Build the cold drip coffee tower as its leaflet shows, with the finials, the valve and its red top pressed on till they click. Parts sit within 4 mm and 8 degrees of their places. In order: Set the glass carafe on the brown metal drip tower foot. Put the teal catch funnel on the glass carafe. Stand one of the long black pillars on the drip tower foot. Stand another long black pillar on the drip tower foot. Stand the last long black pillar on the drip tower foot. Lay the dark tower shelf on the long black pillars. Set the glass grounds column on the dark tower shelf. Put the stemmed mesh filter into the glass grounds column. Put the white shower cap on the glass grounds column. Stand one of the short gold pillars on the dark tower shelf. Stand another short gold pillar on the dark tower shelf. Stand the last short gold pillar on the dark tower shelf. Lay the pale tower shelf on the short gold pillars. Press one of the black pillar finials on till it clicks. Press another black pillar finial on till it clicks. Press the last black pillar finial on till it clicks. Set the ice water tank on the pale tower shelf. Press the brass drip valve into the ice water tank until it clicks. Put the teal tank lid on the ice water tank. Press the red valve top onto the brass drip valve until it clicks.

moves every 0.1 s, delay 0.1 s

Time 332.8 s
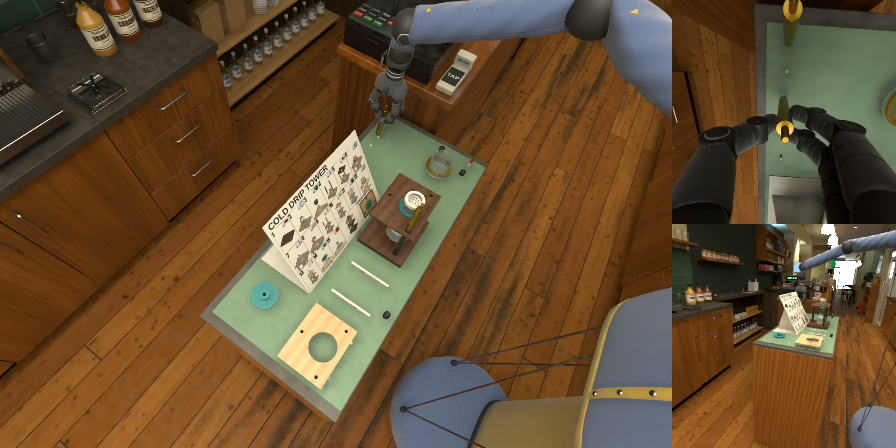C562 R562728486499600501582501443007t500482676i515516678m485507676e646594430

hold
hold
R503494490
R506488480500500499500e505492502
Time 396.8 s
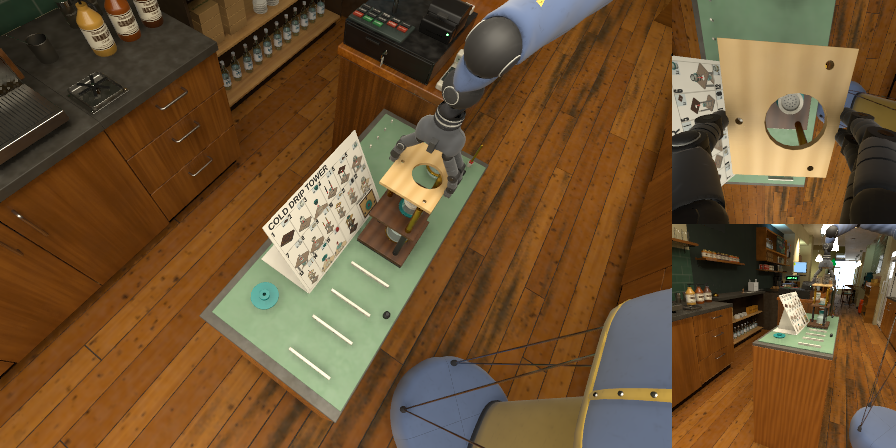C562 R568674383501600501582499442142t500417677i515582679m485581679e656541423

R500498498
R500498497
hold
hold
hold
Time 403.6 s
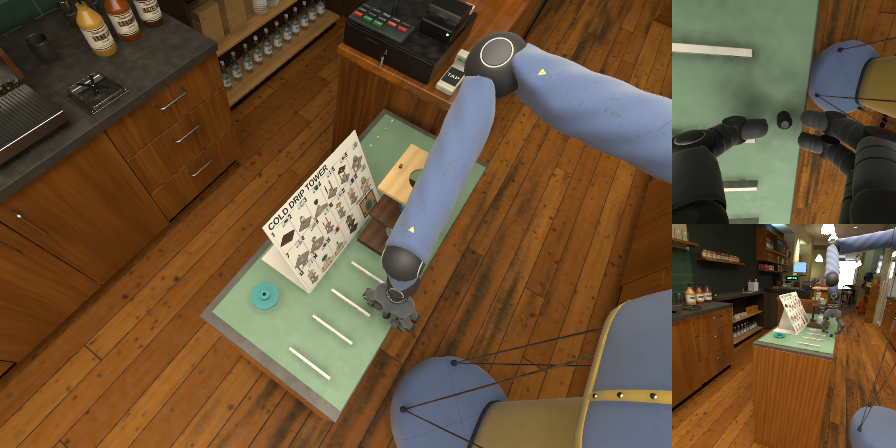C562 R557756312506600496581492442036t500470659i515528660m485528660e587606394

hold
hold
R500499498t500504500i500496500m500496500
Rt500505500i500495500m500495500
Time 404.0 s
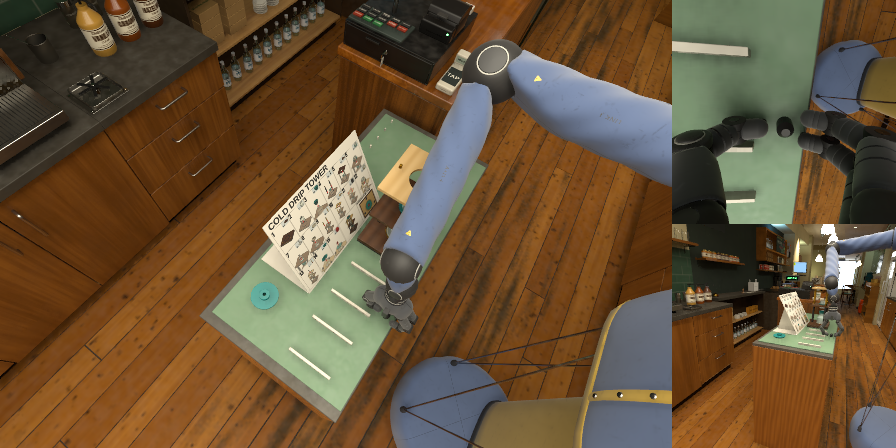C562 R557760312506600496581492442036t500470659i515528660m485528660e587608393

Rt500505500i500495500m500495500
Rt500503500i500495500m500495500
Rt500502500i500495500m500495500
Rt500503500i500495500m500495500
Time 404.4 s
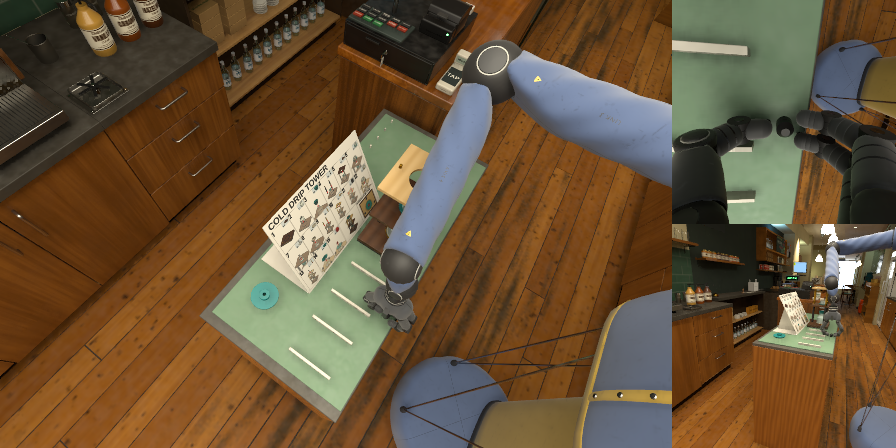C562 R557760312506600496581493442025t500475659i515523660m485523660e587609393

Rt500503500i500495500m500495500
Rt500504500i500495500m500495500
Rt500504500i500495500m500495500
Rt500504500i500495500m500495500
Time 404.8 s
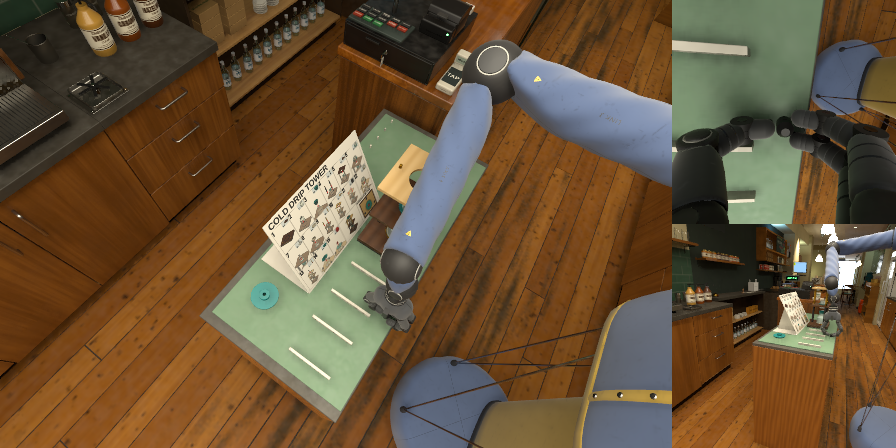C562 R557760312506600496581493442016t500478659i515517660m485517660e587609393

Rt500504500i500495500m500495500
R500499499t500501499i500498499m500499499
Rt500506496i500495497m500496497
Rt500510493i500492495m500492495
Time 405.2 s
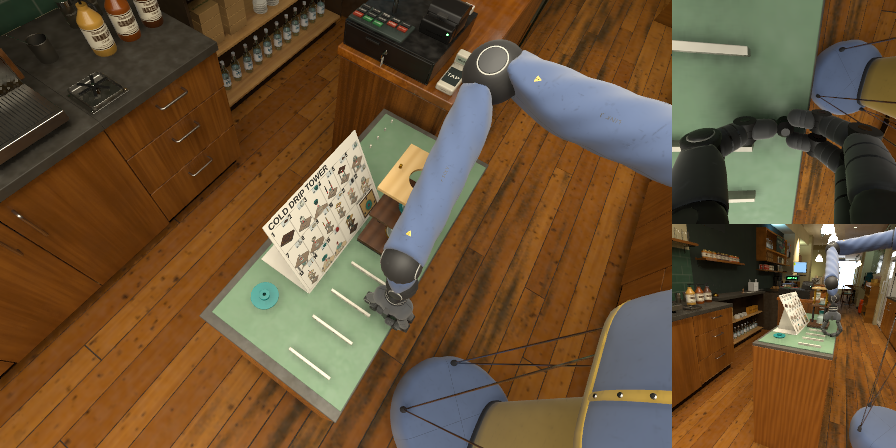C562 R557760312506600496581493442010t500481659i515513661m485514661e587608393

Rt500512493i500491495m500491495
Rt500512494i500491495m500489495
Ri500491496
hold
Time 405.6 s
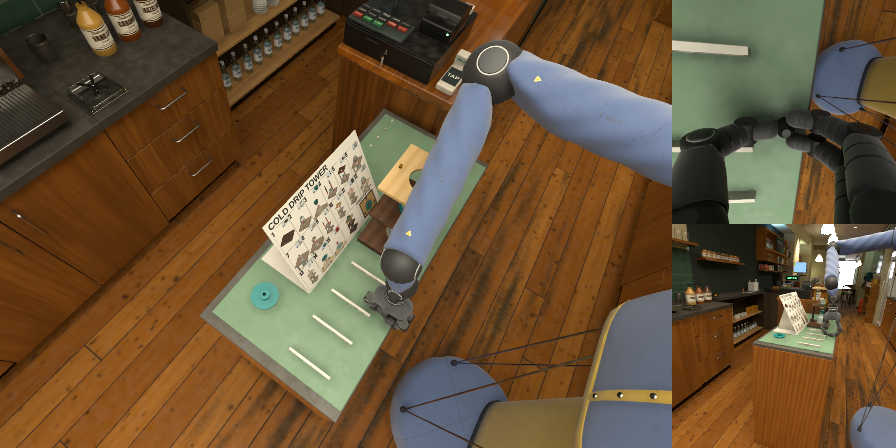C562 R557760312506600496581493442008t500482658i515512659m485513659e587609393

hold
R500492499
R500484499
R500481499
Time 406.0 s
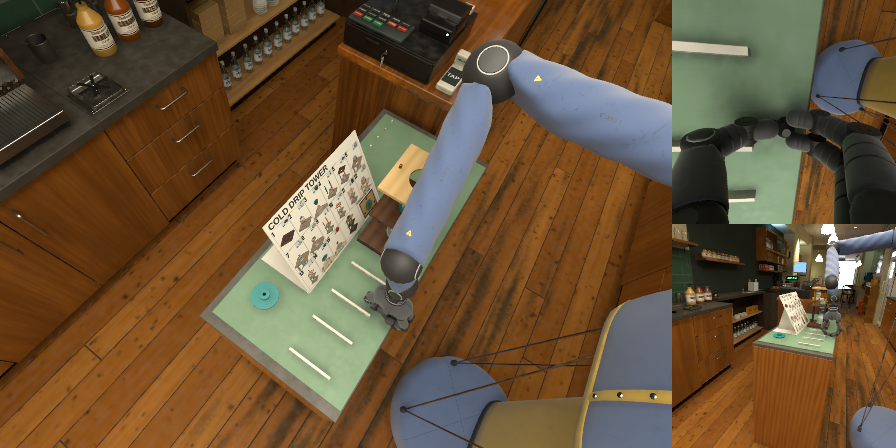C562 R557759312506600496581493442007t500483658i515512659m485513660e587608394

R501483499e499487500
R501490498
hold
hold
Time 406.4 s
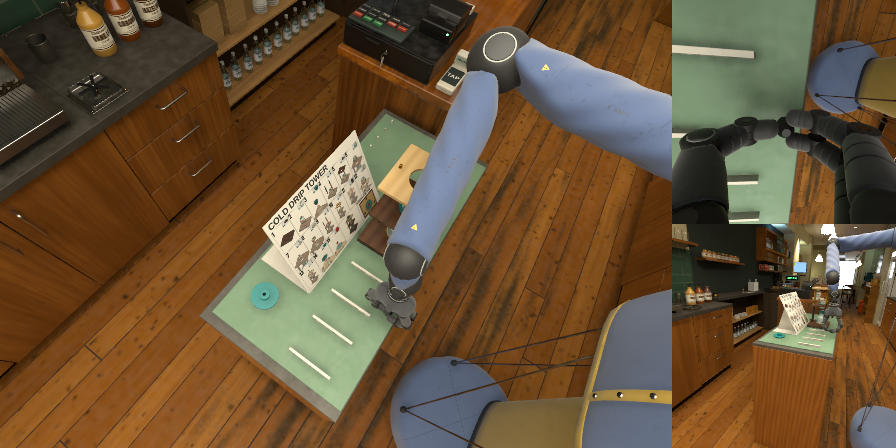C562 R557752312506600496581493442007t500483658i515512659m485513660e587602394

hold
hold
R501499499
R501499500
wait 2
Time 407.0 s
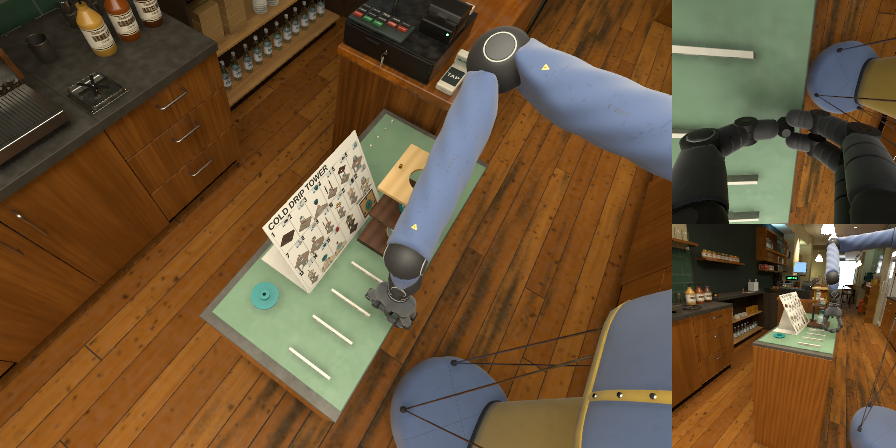C562 R557752312506600496581493442007t500482658i515512659m485513660e587602394

hold
R500489498
R500478498
R501466498
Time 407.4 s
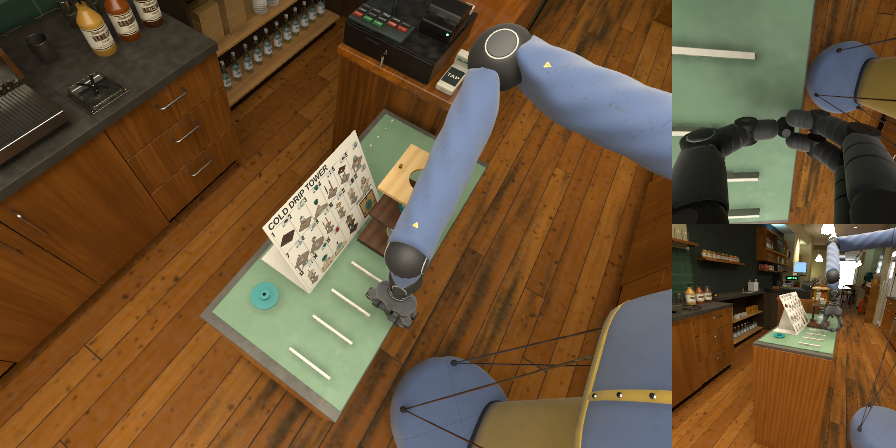C562 R557749312506600496581493442007t500482658i515512659m485513660e588601395

R500457498e503469505
R500451499e505462505
R500449498
R500448498
